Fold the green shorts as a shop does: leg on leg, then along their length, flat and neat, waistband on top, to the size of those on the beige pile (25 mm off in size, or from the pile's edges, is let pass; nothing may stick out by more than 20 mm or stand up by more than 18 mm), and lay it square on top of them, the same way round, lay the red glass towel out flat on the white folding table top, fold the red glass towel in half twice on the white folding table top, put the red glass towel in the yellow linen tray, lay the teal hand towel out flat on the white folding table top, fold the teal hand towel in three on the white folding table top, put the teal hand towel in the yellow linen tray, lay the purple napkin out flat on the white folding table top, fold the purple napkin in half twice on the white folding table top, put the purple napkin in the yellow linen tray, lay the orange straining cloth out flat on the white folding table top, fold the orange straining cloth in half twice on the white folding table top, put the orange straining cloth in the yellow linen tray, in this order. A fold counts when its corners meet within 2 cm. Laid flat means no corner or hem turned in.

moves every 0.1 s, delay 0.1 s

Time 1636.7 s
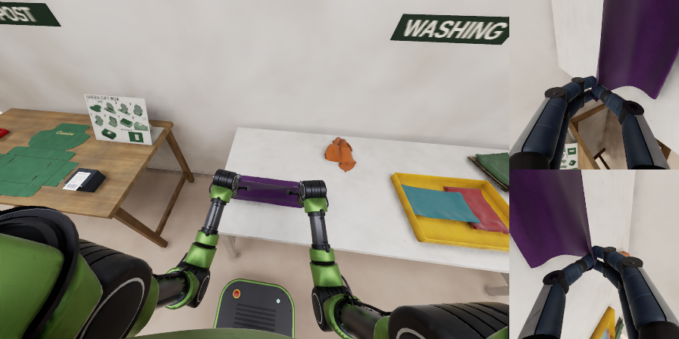C552 R559684366513561578510421560000t500495646i512504647m488502647e557657250 L478684377512561578490579440000t500505646i512495647m488495648e451657264 E508552

R498488484504500499500 L498488484504500499500
R498489484504500500500 L498489484504500499500
R498490482504500500500 L498491482504500499500
R498493482504500500500 L498493481504500500500
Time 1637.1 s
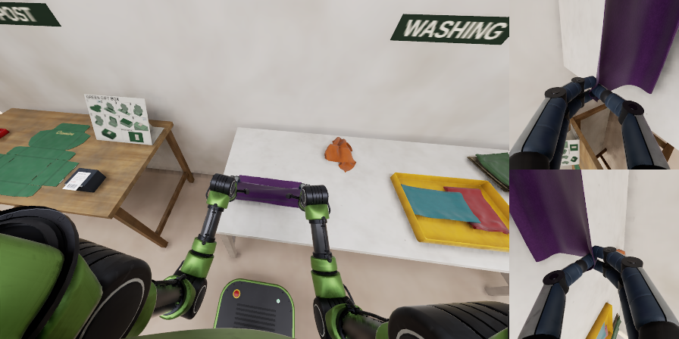C552 R558680361513557581509418556000t500495646i512504647m488502647e557658244 L478680372513558581491582443000t500505646i512495647m488496648e450658258 E508552

R498495481504500499500 L498495481504500500500
R498498481 L498497481
R498499480502500499500 L498499481502500499500
R498500480502500500500 L498499481502500499500
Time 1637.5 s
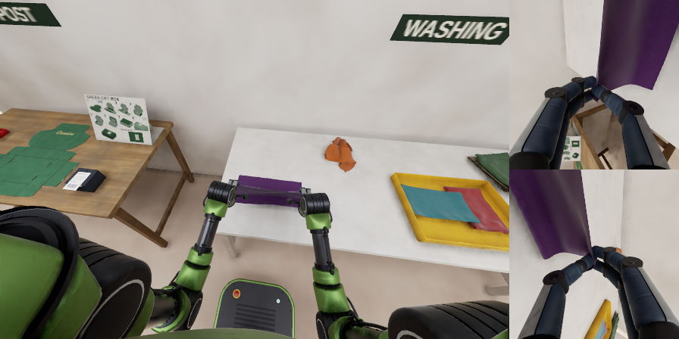C552 R558679355514554583509416553000t500495646i512504647m488502647e558658236 L477678366513554583491584446000t500505646i512495647m488496648e448658250 E508552

R497500480502500500500 L497500480502500500500
R497499481502500500500 L497499480502500500500
R497500480502500500500 L497499480502500500500
R498499481502500500500 L497500480502500500500
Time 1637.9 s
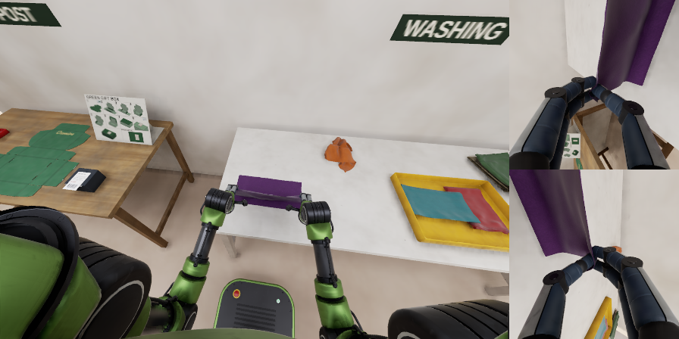C552 R557679348514552584509415551000t500495646i512504647m488502647e558658228 L476678359513553584492585448000t500505646i512495647m488496648e445658243 E508552

R498499481502500499500 L498500481502500500500
R498499483 L498500483
R498500487501500500500m500488494 L498499487501500499500
R499499492501500500500 L498499492
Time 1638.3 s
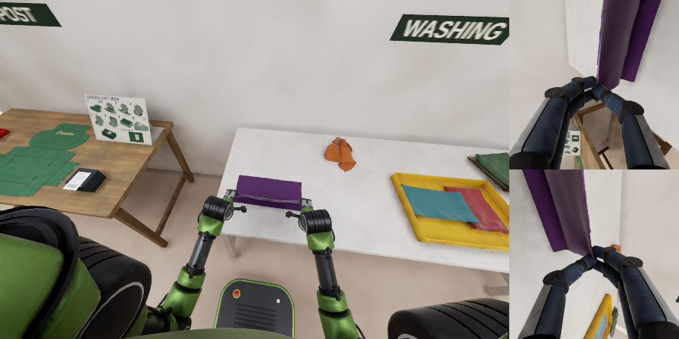C552 R556679342514550585508414550000t500495646i512504647m488502647e559657221 L475678353513551585492586450000t500505646i512495647m488496648e443657236 E508552

R499500496
hold
L500500499
hold
hold
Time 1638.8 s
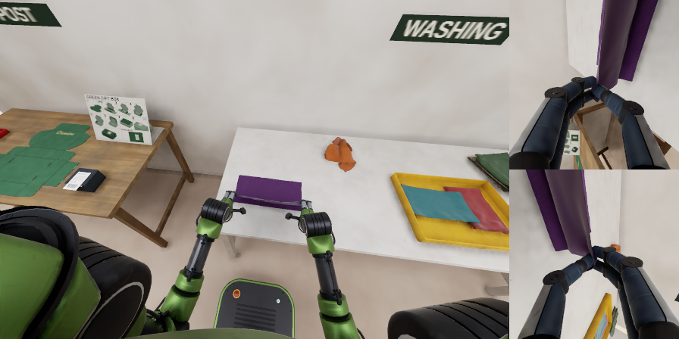C552 R556679341514550586508413549000t500495646i512504647m488502647e560657219 L475678352514551585492586450000t500505646i512495647m488496648e442656234 E508552

hold
L500499498
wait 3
R501499502 L500499501
R501499505 L501499505
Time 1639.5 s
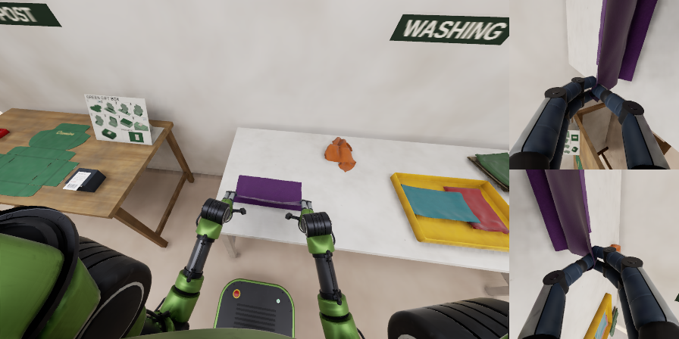C552 R556679341514550586508413549000t500495646i512504647m488502647e560657219 L475678352514551585492586450000t500505646i512495647m488496648e442656233 E508552

R502500509499500500500 L502500510
R502500512 L502500514499501501500
R502500515499500501500 L502500515
R502500515499500501500 L502500516498500501500
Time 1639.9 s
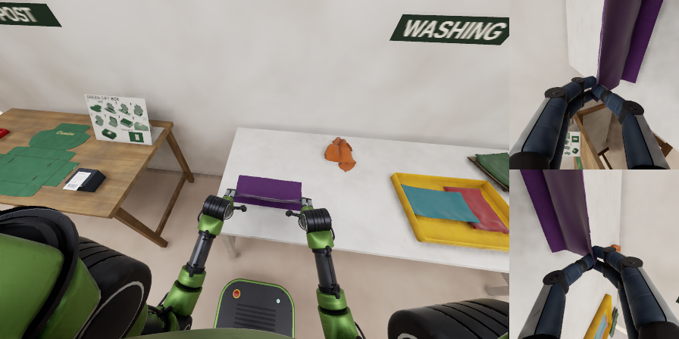C552 R556679345514550585508414550000t500495646i512504647m488502647e559657222 L476678355514551585491586449000t500505646i512495647m488496648e443657237 E508552

R502500514498500501500 L503501515
R502500514 L503501515498500500500
R502501515498500500500 L503501515
R502501515 L502501516499500500500
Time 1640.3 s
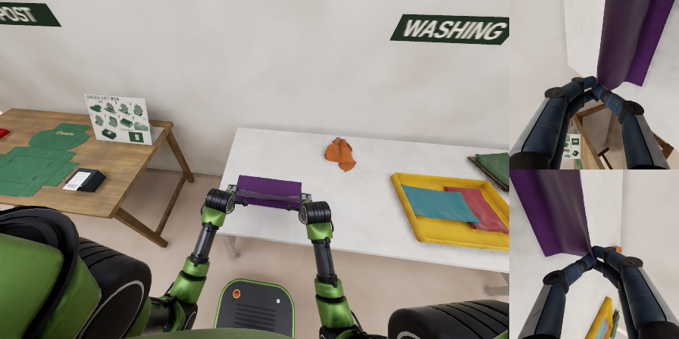C552 R557679350513552584509415552000t500495646i512504647m488502647e558658229 L477679361513553584491585448000t500505646i512495647m488496648e445658243 E508552

R502502515498500500500 L502502515498500501500
R501502514498500500500 L502503515498500501500
R501503514497500501500 L502504515497500501500
R502504513497500501500 L502505515497500500500
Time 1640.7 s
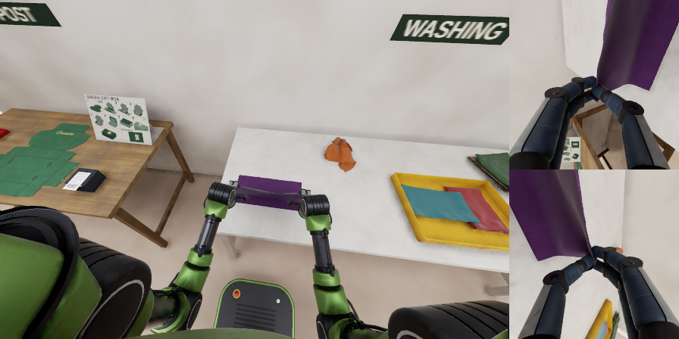C552 R558680356513554583509416554000t500495646i512504647m488502647e558658235 L478680367513555582490584446000t500505646i512495647m488496648e447658249 E508552

R502506513497500501500 L502507514497500500500
R502508513497500500500 L501508512497500501500
R502510512497500500500 L501509511497500501500
R502510511497500500500 L502510510497500501500
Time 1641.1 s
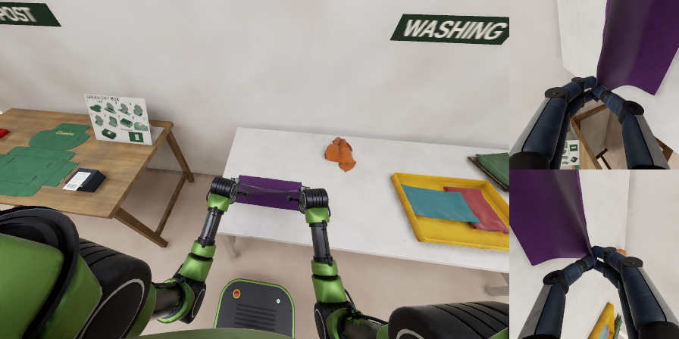C552 R558683360513558581509418557000t500495646i512504647m488502647e557658241 L478683372513558580490581443000t500505646i512495647m488496648e449658256 E508552

R501511511497500501500 L502510511497500500500
R501511511497500501500 L502511510497500500500
R501511511497500501500 L501511510497500500500
R502511510497500500500 L501512510497500501500
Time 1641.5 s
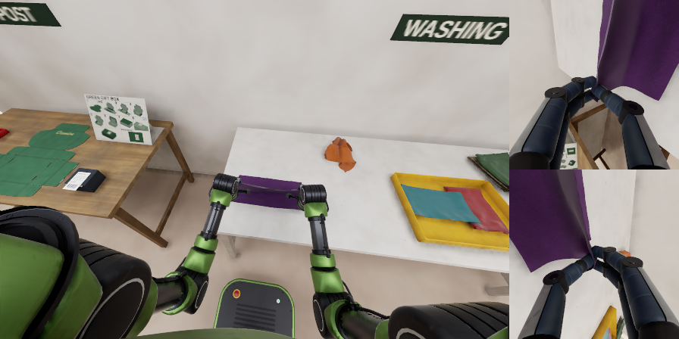C552 R559687365513561578510421560000t500495646i512504647m488502647e557658246 L479687376512561578490579440000t500505646i512495647m488496648e451658260 E508552

R502511510497500500500 L501511510497500501500
R501511510497500501500 L501511510497500501500
R501511510497500501500 L501511510497500500500
R501511511497500501500 L501510511497500500500
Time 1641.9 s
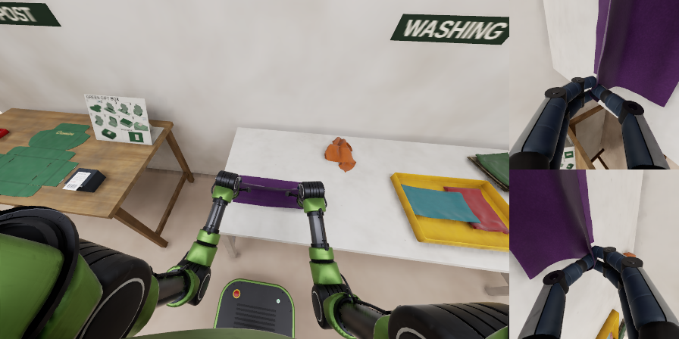C552 R559691368512564576511423563000t500495646i512504647m488502647e557657251 L479691379512564576489577437000t500505646i512495647m488496648e452657265 E508552

R502511511496500500500 L502510511496500500500
R502510511496500501500 L502510511496500501500
R502510511496500501500 L502511511496500501500
R501509511496500501500 L501510511496500501500
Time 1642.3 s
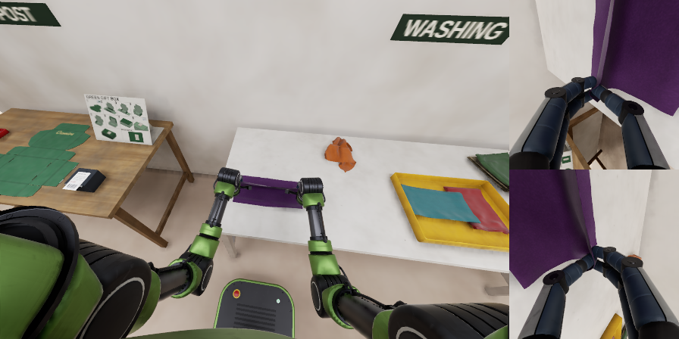C552 R560695372512567573511426566000t500495646i512504647m488502647e557656257 L480695383512568573489574433000t500505646i512495647m488496648e453656270 E508552

R501510511496500500500 L501510511496500501500
R501509511496500500500 L501510512496500501500
R501510511496500501500 L502511511496500501500
R502510511496500501500 L502510511496500500500
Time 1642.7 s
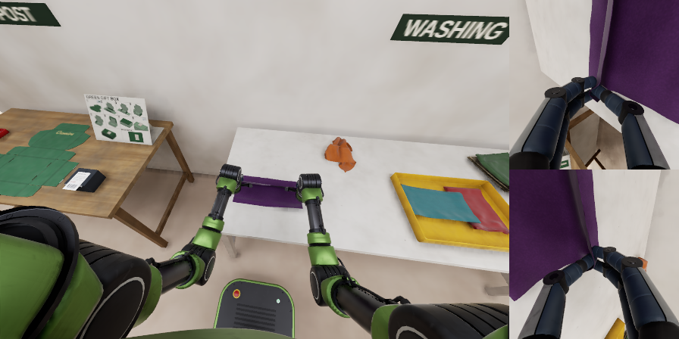C552 R560699377511571570512429570000t500495646i512504647m488502647e557654263 L480699388511571569488570430000t500505646i512495647m488496648e455655276 E508552

R502509509496500501500 L501508508496500500500
R501507506 L501505507
R500503503 L500503503
hold
